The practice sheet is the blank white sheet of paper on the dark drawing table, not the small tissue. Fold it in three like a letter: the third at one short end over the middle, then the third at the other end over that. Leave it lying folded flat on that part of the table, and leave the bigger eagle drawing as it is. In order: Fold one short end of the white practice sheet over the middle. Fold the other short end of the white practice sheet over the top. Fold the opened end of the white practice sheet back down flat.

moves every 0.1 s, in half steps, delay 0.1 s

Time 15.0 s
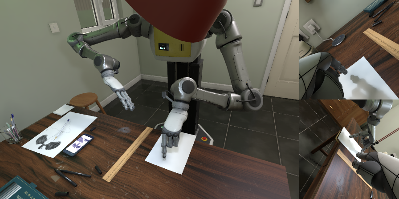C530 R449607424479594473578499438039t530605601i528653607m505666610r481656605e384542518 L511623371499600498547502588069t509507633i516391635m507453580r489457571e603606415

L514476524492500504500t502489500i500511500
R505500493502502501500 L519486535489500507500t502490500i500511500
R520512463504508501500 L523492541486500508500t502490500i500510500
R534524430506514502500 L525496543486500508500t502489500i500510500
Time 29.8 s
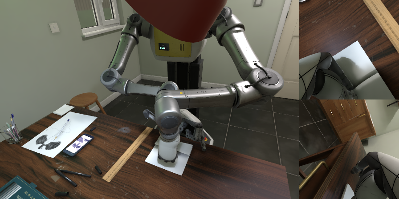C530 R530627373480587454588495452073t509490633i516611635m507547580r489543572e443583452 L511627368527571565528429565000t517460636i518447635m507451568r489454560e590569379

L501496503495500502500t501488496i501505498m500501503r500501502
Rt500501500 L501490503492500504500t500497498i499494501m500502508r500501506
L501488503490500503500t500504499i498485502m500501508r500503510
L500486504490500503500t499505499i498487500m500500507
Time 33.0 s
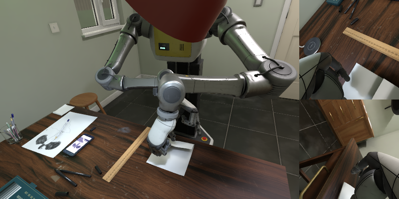C530 R527617385480586454587494452073t509490633i516611635m507547580r489543572e436581455 L506612359531591526574459554039t512487634i516411635m507453580r489456571e595561377

R460500534 L502486511491540514500t498511500i500489500
R459500532 L503492514498540516500t498511500i500489500
R459500532 L509500516508538518500t498511500i500489500
R469500525 L511506521515538516500t498511499i500490499
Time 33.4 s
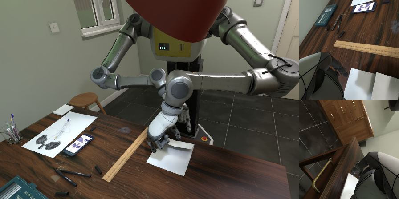C530 R518618392480586454587494452073t509490633i516611635m507547580r489543572e428582461 L506611361527595513590470531060t510501634i516396636m507453580r489456571e601560377

L511508521519538518500i500494499
L511510521521538518500i500497499
R499498502 L512510519521538518500
L512508519520538516500
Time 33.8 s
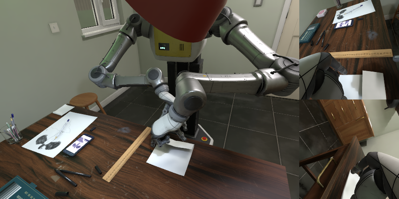C530 R516618394480586454587494452073t509490633i516611635m507547580r489543572e424582465 L508613366519596519598481501073t509510633i516389635m507453580r489456571e607561379

L511510521520538516500
L511510523520538516500
L511510521520538516500
L507506515517528513500
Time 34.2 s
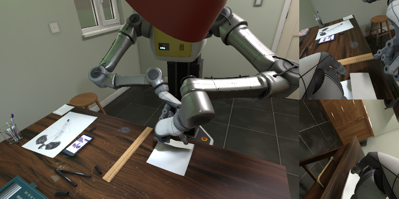C530 R515618394480587454587495452073t509490633i516611635m507547580r489543572e424581465 L511615370514595527596495471073t509510633i516389635m507453580r489456571e607563380

hold
L500498504
L500498504500500500500
hold
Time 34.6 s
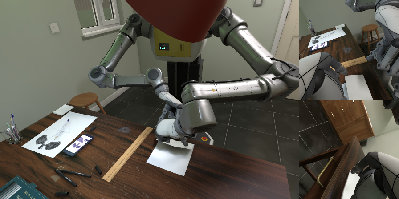C530 R515618394480587454587495452073t509490633i516611635m507547580r489543572e424581465 L511616371512594532593501462073t509510633i516389635m507453580r489456571e606564380

L499498502
L503506499
L510518497501496498500
L513526499
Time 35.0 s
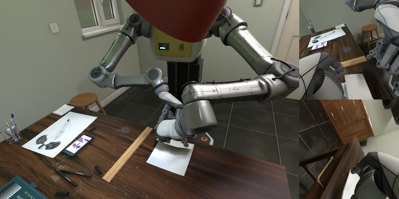C530 R515618394480587454587495452073t509490633i516611635m507547580r489543572e424581465 L511616371512594532593501462073t509510633i516389635m507453580r489456571e606565381

L511524500498496499500
L504520500
L502520501
L499518502
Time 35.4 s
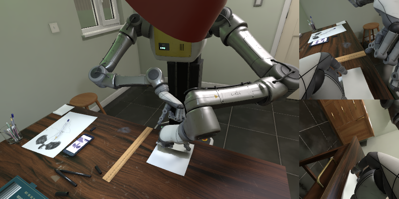C530 R515618394480587454587495452073t509490633i516611635m507547580r489543572e424581465 L514622370512594532594500465073t509510633i516389635m507453580r489456571e608567382

L499518504e492504499
L499518504
L499516502
L499512502
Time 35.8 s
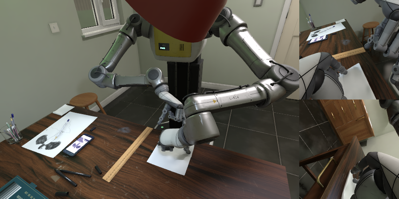C530 R515618394480587454587495452073t509490633i516611635m507547580r489543572e424581465 L514627370512594532594500465073t509510633i516389635m507453580r489456571e607568382

hold
hold
R501502498
R505506487e504492489
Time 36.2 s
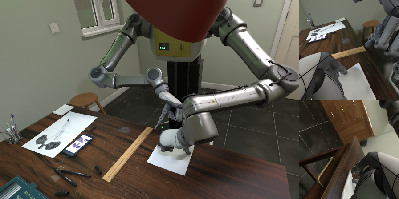C530 R515618394480586454587495452073t509490633i516611635m507547580r489543572e424581465 L513627370513594531594499465074t509511633i516389635m507453580r489456571e606568382

R510510474500498500500e511492481 Li500498499
R512512466e516496480 Lt500498500
R512514466500498500500 Lt500498501i500497499
R512514468 Li500496499
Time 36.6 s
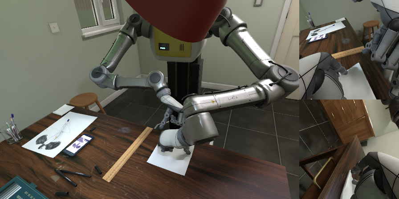C530 R518620388480587454588495453073t509490633i516611635m507547580r489543572e427581462 L513627370513594531594499465074t509511632i516390635m507453580r489456571e606569382

R511514470498498499500 Li500496499
R509514476498498499500 Li500497499
R506514483 Lt500497501i500501500
R503514491
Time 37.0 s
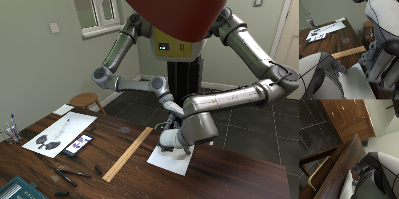C530 R520624382481587454588495454073t509490633i516611635m507547580r489543572e430581459 L513627370513594531594499465075t509511633i516387634m507453580r489456571e606568382

R501516496
R500516500
R499516502
R499514504
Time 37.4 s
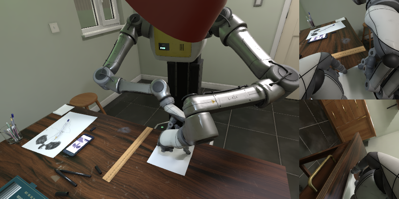C530 R520627381481586453589495454073t509489633i516611635m507547580r489543572e432582459 L513627370513594531594499465074t509510633i517388634m507453580r489456571e606568382

R497508503
R497492501
R503478499
R526478488
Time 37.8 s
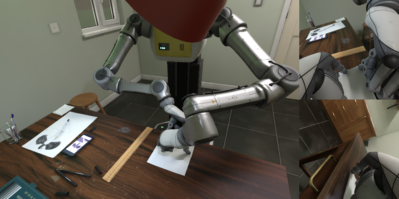C530 R520626381481586453589495454073t509490633i516611635m507547580r489543572e432583459 L513627370513594531594499465074t509510633i517388634m507453580r489456571e606568382

R546488481
R536508483
R515526495
R501522503
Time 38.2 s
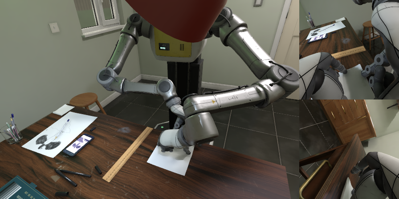C530 R527626378481586454588495454073t509489633i516611635m507547580r489543572e438582455 L513627370513594531594499465074t509510633i517388634m507453580r489456571e606568382

R497508503
R497490501
R502478501
R523478489e515482476
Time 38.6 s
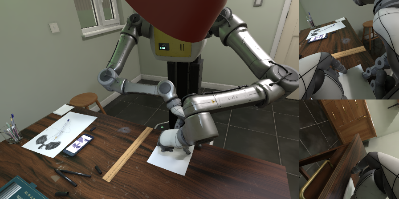C530 R527626378481586454588495454073t509489633i516611635m507547580r489543572e439583455 L513627370513594531594499465074t509510633i517388634m507453580r489456571e606568382

R544488480e537488469
R536510483
R515526495
R499520502
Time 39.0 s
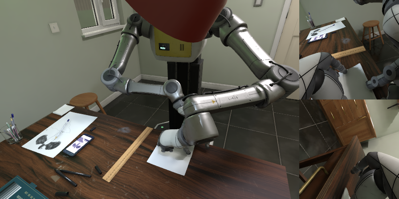C530 R534626374481587454588495454073t509489633i516611635m507547580r489543572e444582451 L513627370513594531594499465074t509510633i517388634m507453580r489456571e606568382

R497506503
R497490501
R502478501
R523478489
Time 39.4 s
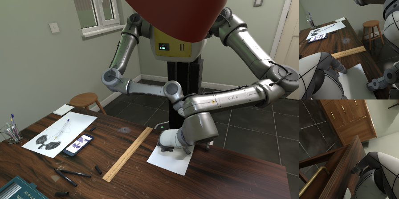C530 R534626374481586454588495454073t509490633i516611635m507547580r489543572e445582451 L513627370513594531594499465074t509510633i517388634m507453580r489456571e606568382

R546488481
R538508484
R515526495 Lt501497501
R499522502
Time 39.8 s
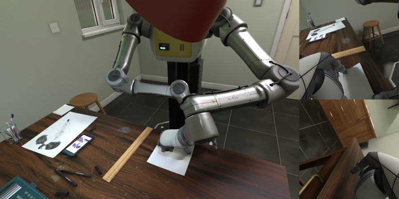C530 R541626371480586454588495453073t509489633i516611635m507547580r489543572e451582448 L514627370513594531594499465073t509510633i517388634m507453580r489456571e606568382

R497508503
R497488503
R495470509
R474452537
